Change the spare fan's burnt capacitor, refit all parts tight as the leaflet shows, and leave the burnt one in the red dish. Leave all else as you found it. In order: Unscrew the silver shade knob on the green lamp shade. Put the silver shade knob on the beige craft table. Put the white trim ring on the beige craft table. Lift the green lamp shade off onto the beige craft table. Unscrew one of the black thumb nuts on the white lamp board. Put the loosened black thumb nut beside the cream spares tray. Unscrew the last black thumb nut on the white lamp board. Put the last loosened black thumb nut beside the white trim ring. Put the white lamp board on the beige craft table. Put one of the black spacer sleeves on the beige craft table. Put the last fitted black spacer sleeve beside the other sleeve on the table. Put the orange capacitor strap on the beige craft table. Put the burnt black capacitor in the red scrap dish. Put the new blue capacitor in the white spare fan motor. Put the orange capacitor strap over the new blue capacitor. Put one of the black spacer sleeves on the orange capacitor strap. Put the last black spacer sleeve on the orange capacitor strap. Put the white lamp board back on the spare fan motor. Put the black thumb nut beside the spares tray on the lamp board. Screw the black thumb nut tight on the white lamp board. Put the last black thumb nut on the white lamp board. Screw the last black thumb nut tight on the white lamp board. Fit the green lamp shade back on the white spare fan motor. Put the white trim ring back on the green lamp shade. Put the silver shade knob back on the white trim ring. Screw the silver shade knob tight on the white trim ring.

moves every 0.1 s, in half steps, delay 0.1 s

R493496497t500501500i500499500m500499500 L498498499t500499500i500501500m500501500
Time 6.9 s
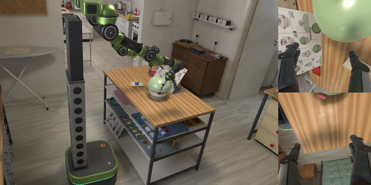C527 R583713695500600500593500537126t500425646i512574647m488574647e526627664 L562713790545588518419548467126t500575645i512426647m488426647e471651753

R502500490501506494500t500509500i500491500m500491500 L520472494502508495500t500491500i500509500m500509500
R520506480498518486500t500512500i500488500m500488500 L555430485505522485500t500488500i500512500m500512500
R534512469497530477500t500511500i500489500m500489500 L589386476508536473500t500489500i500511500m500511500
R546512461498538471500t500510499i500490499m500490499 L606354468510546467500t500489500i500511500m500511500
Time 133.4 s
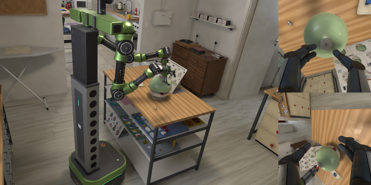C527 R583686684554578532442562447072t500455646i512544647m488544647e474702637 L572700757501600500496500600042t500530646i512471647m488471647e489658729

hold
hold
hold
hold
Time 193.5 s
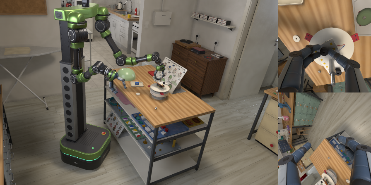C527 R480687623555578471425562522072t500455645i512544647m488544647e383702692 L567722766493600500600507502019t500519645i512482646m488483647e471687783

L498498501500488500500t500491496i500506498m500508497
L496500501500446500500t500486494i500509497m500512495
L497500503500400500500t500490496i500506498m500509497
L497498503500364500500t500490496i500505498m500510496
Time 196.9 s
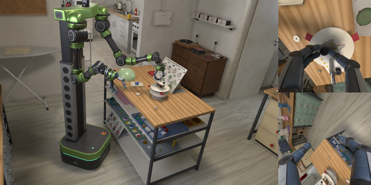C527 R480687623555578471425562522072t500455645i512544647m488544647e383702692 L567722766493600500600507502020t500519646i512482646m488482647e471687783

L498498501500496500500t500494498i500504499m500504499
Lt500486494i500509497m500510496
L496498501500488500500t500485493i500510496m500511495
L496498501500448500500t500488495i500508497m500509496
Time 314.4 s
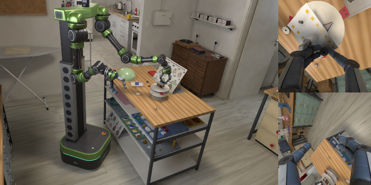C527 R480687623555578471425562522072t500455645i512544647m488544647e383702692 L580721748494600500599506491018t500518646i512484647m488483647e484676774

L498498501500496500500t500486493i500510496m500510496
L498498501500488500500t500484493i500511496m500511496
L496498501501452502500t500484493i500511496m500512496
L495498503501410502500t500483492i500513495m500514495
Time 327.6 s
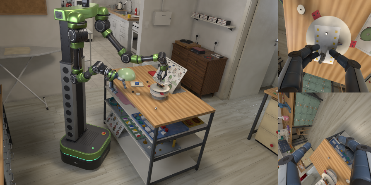C527 R480687623555578471425562522072t500455645i512544647m488544647e383702692 L574718758488599491579515560023t500519646i512480646m488479646e484676775

Lt500494500i500504500m500504500
Lt500494500i500504500m500504500
Li500504500m500504500
Li500504500m500504500
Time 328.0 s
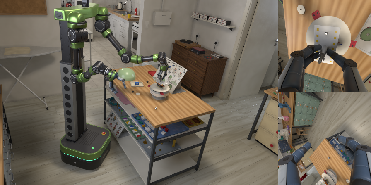C527 R480687623555578471425562522072t500455645i512544647m488544647e383702692 L574718758488599491579515560011t500513646i512485646m488483646e484676775

Li500505500m500504500
Lm500505500
Lt500491496i500505498m500505498
L498496501t500483492i500509496m500510496
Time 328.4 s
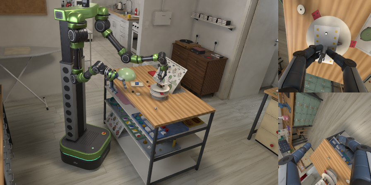C527 R480687623555578471425562522072t500455645i512544647m488544647e383702692 L574718758488599491579515560008t500512646i512488647m488487647e484676775

L498492501t500482491i500510495m500510495
L498488501t500486493i500508496m500511495
L498480501t500488495i500508497
L498476501m500512495
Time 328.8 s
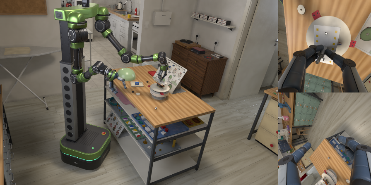C527 R480687623555578471425562522072t500455645i512544647m488544647e383702692 L574717758488599491579515560004t500509644i512490645m488486646e484676775

L498470501t500487494i500508497m500513495
L498470501
L498472501
L498478501t500488495i500507497m500512495
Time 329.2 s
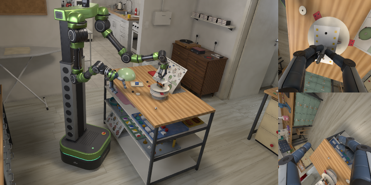C527 R480687623555578471425562522072t500455645i512544647m488544647e383702692 L574714758488599491579515560004t500509645i512490646m488486646e485675775

hold
Lt500489495
hold
Li500506498m500511496
hold
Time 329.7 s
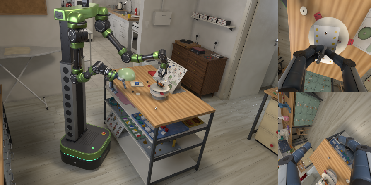C527 R480687623555578471425562522072t500455645i512544647m488544647e383702692 L574712758488599491579515560004t500509645i512490646m488486646e485675775

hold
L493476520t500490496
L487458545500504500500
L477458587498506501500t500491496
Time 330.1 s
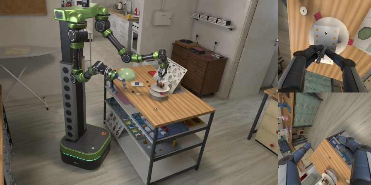C527 R480687623555578471425562522072t500455645i512544647m488544647e383702692 L574711758488599491579515560004t500509645i512490646m488486646e485675775

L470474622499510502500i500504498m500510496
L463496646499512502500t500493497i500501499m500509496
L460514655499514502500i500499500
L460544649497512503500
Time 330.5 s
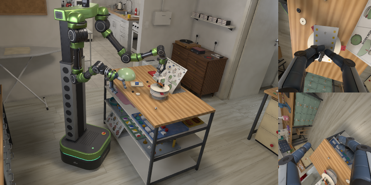C527 R480687623556578471425562522072t500455645i512544647m488544647e383702692 L570706774487599491581515556002t500508644i512493645m488484647e483679783

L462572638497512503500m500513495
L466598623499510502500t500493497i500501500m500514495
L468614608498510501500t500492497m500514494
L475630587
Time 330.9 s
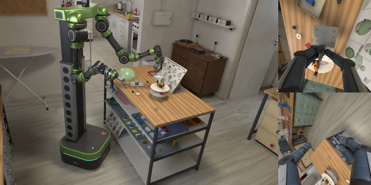C527 R480687623555578471425562522072t500455645i512544647m488544647e383702692 L565716797485598490585518550002t500508644i512492645m488484647e476685793

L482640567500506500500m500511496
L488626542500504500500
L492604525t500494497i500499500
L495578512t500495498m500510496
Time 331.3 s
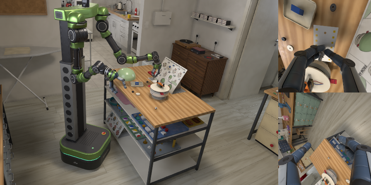C527 R480687623555578471425562522072t500455645i512544647m488544647e383702692 L562737809484598490586519547002t500508645i512492645m488484647e470688798

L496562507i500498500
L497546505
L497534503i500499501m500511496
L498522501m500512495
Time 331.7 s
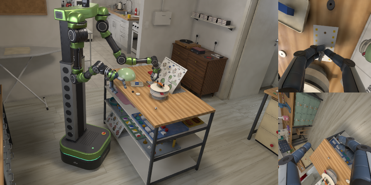C527 R480687623555578471425562522072t500455645i512544647m488544647e383702692 L562749811484598490586519547003t500508645i512492645m488484647e469689798

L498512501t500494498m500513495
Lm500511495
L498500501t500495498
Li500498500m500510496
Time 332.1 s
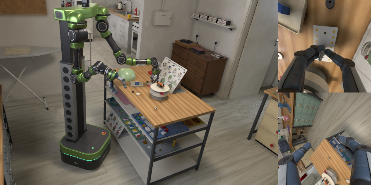C527 R480687623555578471425562522072t500455645i512544647m488544647e383702692 L562752811484598490587518547003t500508645i512492645m488484647e469689798

Lt500496499i500497501m500509497
Lt500497499
hold
Lm500509497
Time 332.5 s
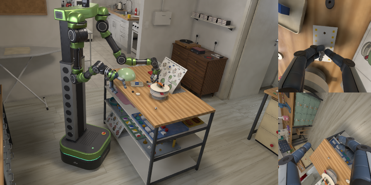C527 R480687623555578471425562522072t500455645i512544647m488544647e383702692 L562752811484598490587518547003t500508645i512491645m488484647e469689798

Li500497501m500508497
L498496499t500497499
hold
Lt500498499m500507498
hold
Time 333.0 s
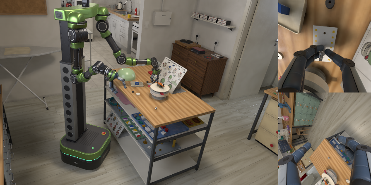C527 R480687623555578471425562522072t500455645i512544647m488544647e383702692 L562752811484598490587518547004t500509645i512490646m488484647e469689798

hold
L497500497508500490500
L495504495514502482500m500508497
L495512495514502482500t500496498i500501499
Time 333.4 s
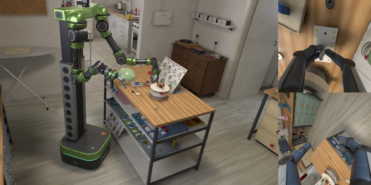C527 R480687623555578471425562522072t500455645i512544647m488544647e383702692 L562752811485598491587517547006t500510646i512489646m488485647e468689798

L495516497t500495498i500502499m500509496
L498516499
L498516501t500493497i500503499m500510496
L500510500t500492497i500504499m500511496
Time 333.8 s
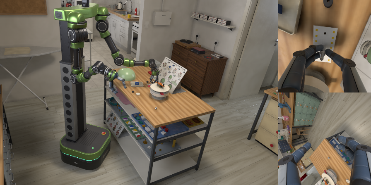C527 R480687623555578471425562522072t500455645i512544647m488544647e383702692 L561755810493600497588508547005t500510645i512489646m488485646e464692796

hold
L500500500
Li500503499
hold
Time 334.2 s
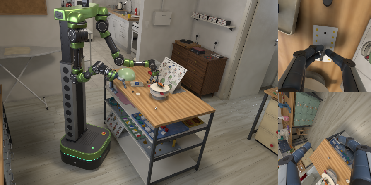C527 R480687623555578471425562522072t500455645i512544647m488544647e383702692 L562756810493600497588508547004t500509645i512490646m488485646e464692796

Lt500493498i500502500m500509497
Lt500494498
hold
Lt500496498i500501499m500507497
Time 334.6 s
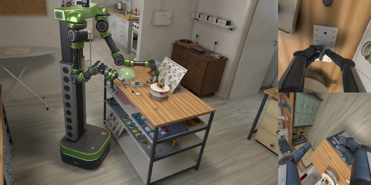C527 R480687623555578471425562522072t500455645i512544647m488544647e383702692 L562756810493600497588508547006t500510645i512489646m488484647e464692796

Lt500499499m500502499
Lt500501500i500499500m500499500
Lt500502500i500498500m500498500
Lt500503500i500496500m500497500
Lt500504500i500495500m500496500
Lt500513500i500488500m500489500
Lt500511500i500491500m500492500
Li500494500m500497500
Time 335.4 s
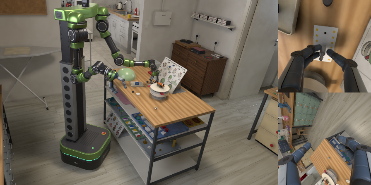C527 R480687623555578471425562522072t500455645i512544647m488544647e383702692 L562756810493600497588508547017t500516646i512483646m488479647e464692796

Li500499500m500502500
hold
L498490501
L498478501
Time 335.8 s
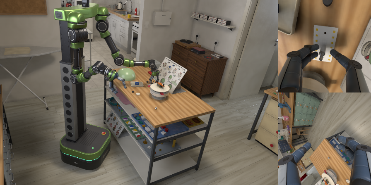C527 R480687623555578471425562522072t500455645i512544647m488544647e383702692 L562756810493600497588508547029t500523646i512477646m488476647e464692796

L498454501
L498430499
L497408490
L500394477
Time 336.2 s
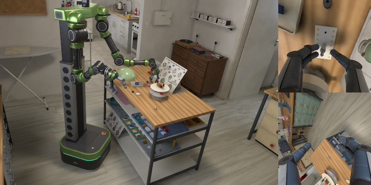C527 R480687623555578471425562522072t500455645i512544647m488544647e383702692 L562751810493600497588507547029t500524646i512478646m488477647e463692796

L504386445
L508384413
L510386388
L512388373
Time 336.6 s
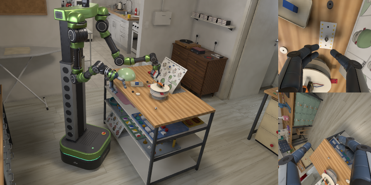C527 R480687623555578471425562522072t500455645i512544647m488544647e383702692 L562734804493600497588507547029t500524646i512478646m488477647e465691794

L514394364
L516408364498500501500
L513442385
L510480411
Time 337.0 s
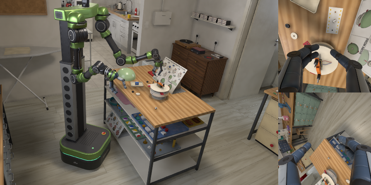C527 R480687623555578471425562522072t500455645i512544647m488544647e383702692 L565717783493600497588507547029t500524646i512478646m488477647e471688787

L504506437
L503516450
L503516462
L501512473
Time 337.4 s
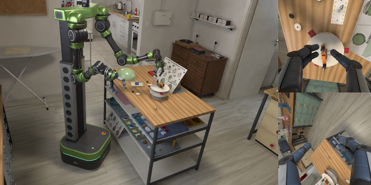C527 R480687623555578471425562522072t500455645i512544647m488544647e383702692 L566716771493600497588508547029t500524646i512478646m488477647e474685781

L500508484
L499504490
L498502494
hold
